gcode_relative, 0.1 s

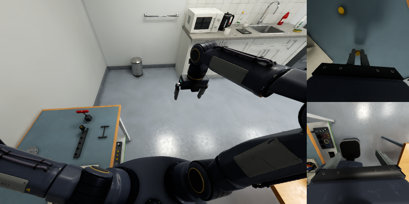R 394 -206 370, 0 0 -100, 0 -100 0, 110. L -20 715 39, -14 11 -98, 64 77 -1, 15. Base. Camera 47 -4 775, 62 -5 -78, -8 -100 0

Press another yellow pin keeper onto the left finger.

T2 G91 G1 X7.6 Y-25.3 Z2.9 A0.1 B0.3 C4.9 S0.0
